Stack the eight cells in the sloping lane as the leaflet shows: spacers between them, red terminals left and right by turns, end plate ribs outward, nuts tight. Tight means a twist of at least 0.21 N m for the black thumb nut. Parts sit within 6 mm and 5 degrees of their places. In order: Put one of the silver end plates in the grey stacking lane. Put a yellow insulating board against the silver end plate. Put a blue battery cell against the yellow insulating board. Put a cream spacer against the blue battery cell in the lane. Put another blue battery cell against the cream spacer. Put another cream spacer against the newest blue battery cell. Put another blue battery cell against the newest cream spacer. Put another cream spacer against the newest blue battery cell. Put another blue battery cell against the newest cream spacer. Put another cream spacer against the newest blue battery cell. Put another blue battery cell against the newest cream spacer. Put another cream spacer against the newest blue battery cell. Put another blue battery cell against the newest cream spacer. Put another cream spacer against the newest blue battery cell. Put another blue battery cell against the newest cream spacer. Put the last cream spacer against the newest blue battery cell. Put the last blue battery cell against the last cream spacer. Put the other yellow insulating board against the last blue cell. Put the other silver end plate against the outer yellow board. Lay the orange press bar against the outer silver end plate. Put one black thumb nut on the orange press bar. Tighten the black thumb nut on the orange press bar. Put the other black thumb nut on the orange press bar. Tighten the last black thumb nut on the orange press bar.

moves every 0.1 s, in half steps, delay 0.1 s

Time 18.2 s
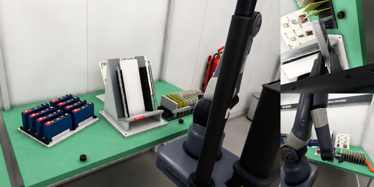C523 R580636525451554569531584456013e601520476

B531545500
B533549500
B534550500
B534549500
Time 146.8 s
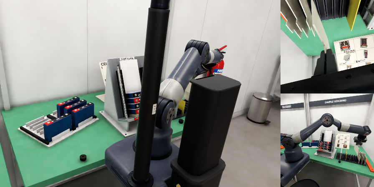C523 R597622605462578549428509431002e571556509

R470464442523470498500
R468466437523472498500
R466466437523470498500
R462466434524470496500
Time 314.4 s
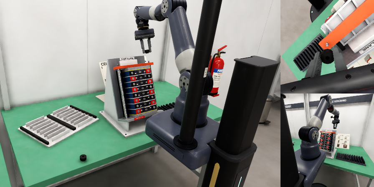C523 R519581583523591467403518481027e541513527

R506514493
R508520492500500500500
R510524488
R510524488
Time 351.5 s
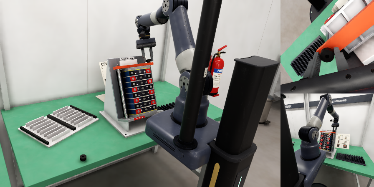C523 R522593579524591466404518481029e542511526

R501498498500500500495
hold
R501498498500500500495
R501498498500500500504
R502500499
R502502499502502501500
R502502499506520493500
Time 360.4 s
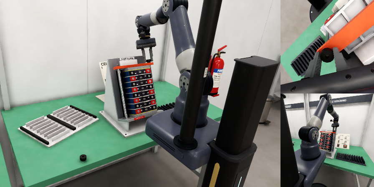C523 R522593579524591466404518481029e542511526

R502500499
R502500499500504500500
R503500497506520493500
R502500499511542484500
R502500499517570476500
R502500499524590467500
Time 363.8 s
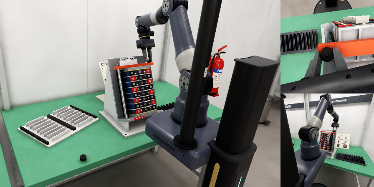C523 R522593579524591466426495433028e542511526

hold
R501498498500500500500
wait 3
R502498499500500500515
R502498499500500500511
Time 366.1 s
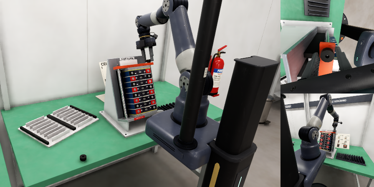C523 R522593579524591466584463459038e542511526

R502500499473398538500
R502500499475402537500
R501498498475400537500
R501498498475400537500
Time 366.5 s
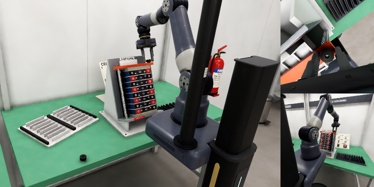C523 R522593579523591466593489536038e542511526

R500498500475400537500
R502498499475402537500
R502500499473400536500
R502500499473398536500
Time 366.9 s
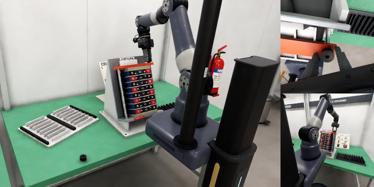C523 R522593579523591466543521588038e542511526

R501498498475398539500
R501498498475402537500
R502498499475400537500
R502498499475402537500
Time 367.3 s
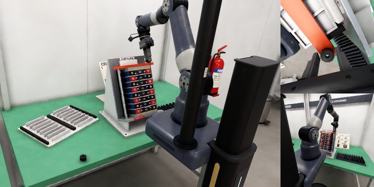C523 R522593579524591466464540584038e542511526

R502498499475402537500
R501498498473400536500
R501498498475402537500
R501500498479418531500
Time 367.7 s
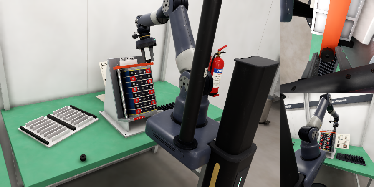C523 R522593579524591466410534528038e542511526

R502500499486444521500
R501500498493470510500
hold
hold
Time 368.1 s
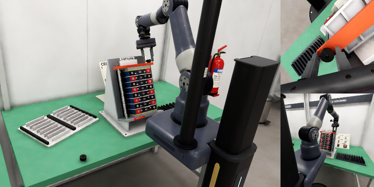C523 R522593579524591466403518481038e542511526

hold
R502498499500500500495
hold
R502498501500500500495
R502500501500500500495
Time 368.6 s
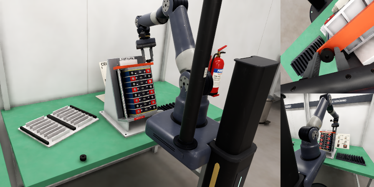C523 R522593579524591466404518481033e542511526

R502500499
R501500496500500500495
hold
R501500496500500500495
R501500496500500500504
hold
R503502497503512497500
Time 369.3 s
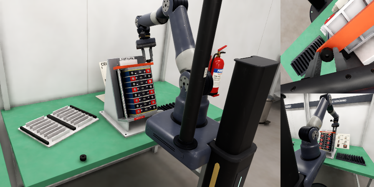C523 R522593579524591466404518481029e542511526

R501502496507532490500
R501502498514556479500
R502502499521582469500
R501502496527598464504
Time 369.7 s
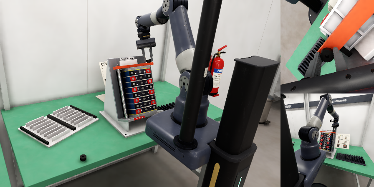C523 R522593579524591466404526503028e542511526

R501502496527604462504
R501500496527604462504
R501500498525602461500
R501500498527600464504
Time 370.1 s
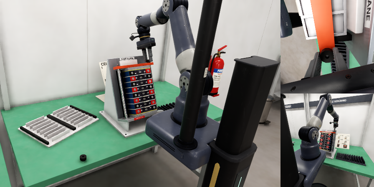C523 R522593579524591466442541570028e542511526

R502498499525602461504
R502498499525604461500
R502498499527604462500
R502498499527602464504
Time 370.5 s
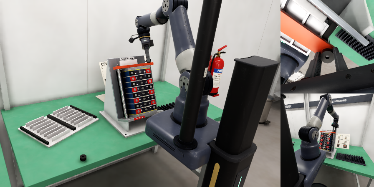C523 R522593579524591466517530594028e542511526

R502498499527602464504
R502498499527602462504
R502498499525604461500
R502498499525600463504
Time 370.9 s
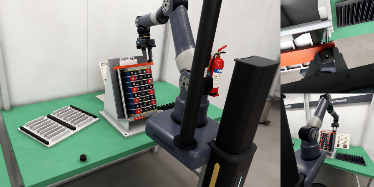C523 R522593579524591467582499557028e542511526

R501498498527602462504
R502498499527602462504
R502498501527602462500
R502500501527602462504
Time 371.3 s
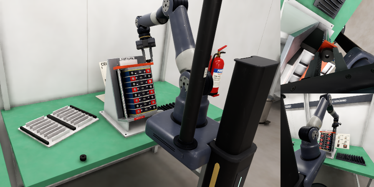C523 R522593578524591466594470485028e542511526

R502500501527602462504
R501498498525602461500
R501498498527604462500
R501498498527600464504
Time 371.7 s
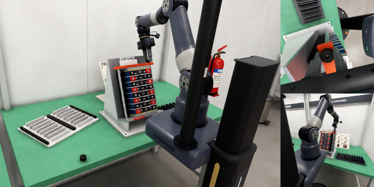C523 R522593579524591466546459421028e542511526

R501498498527602462504
R501498498525602461500
R501500498527602462500
R502498499524590467504
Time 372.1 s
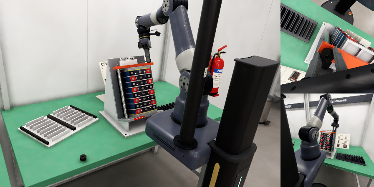C523 R522593579524591466468475409028e542511526

R502498499518572474504
R502498499511546484500
R501498498506520493500
hold
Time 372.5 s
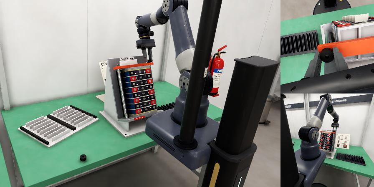C523 R522593579523591466424496436029e542511526

hold
R501498498500500500504
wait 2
R501498498500500500490
R501498498500500500515
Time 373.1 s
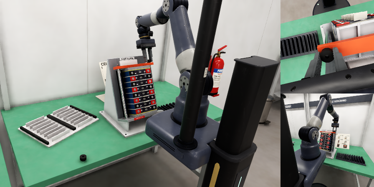C523 R522593579523591466422497437028e542511526

R501498498500500500510
hold
R502500499
R502500499500496500500
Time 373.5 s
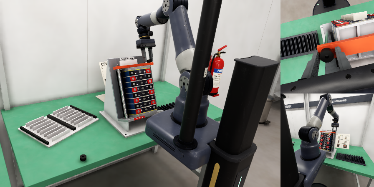C523 R522593579523591466422497437038e542511526

R502500499496482507500
R501498498490464514500
R502498499486442521500
R502500499482426528500
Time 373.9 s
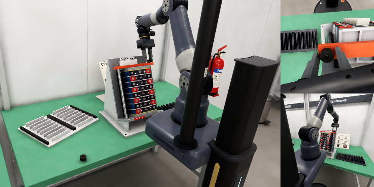C523 R522593579524591466436488424038e542511526

R502500499479418531500
R502498499479418531500
R501498498479416530500
R502498499479420530500
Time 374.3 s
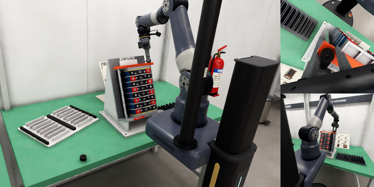C523 R522593579523591466494467406038e542511526

R502498499483434524500
R502498501487454517500
R501498498493474509500
hold
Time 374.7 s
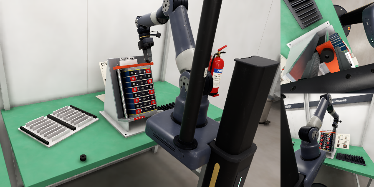C523 R522593579524591466540459418038e542511526

hold
hold
R502500499500500500462
hold
hold
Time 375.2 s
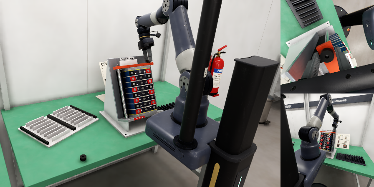C523 R522593578524591466542459419033e542511526

hold
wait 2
R502498499500504500500
R502498499502508499500
R502498499504516495500
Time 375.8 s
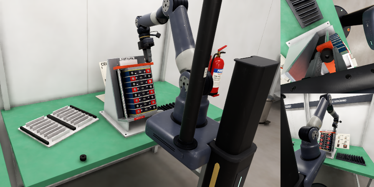C523 R522593579524591466541459419027e542511526

R501498498507524491500
R501498498507528490500
R502498499507530490500
R502498499507530490500
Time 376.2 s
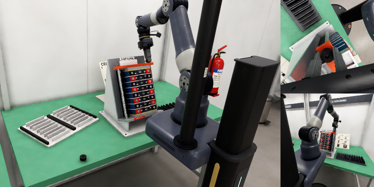C523 R522593579524591466526461412027e542511526

R502498499507530490500
R502498499507530490500
R502498499507530490500
R502498499507528490500
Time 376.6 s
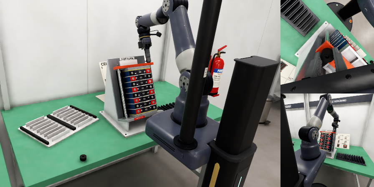C523 R522593579524591466506464407027e542511526

R502498499507526490500
R502498499507524491500
R502498501507522491500
R502498501504518493500
